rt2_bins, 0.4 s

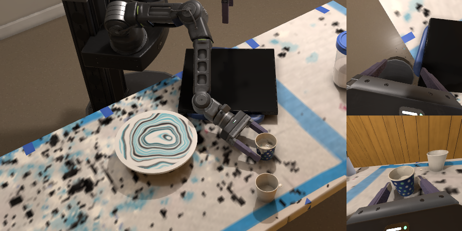R 675 -619 30, 87 -39 -30, -41 -91 0, 84. L 462 -33 155, 0 0 -100, 0 -100 0, 110. Camera 725 -1697 1298, -22 66 -71, 97 23 -8

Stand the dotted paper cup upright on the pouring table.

0 92 143 155 128 128 130 53 128 128 128 128 128 128 0
